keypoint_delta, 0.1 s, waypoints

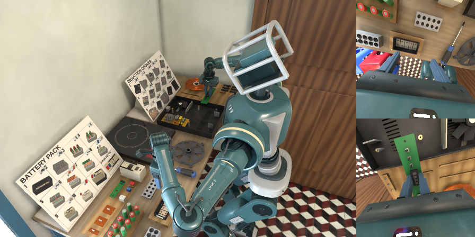R 148 966 1407, 0 100 0, -91 0 41, 18. L -96 886 697, 0 100 1, 40 -1 91, 80. Base. Camera 1856, -3 64 77, 100 4 0

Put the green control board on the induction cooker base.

R504501445485500506517500491 L500500500500499500498500501 B500500500
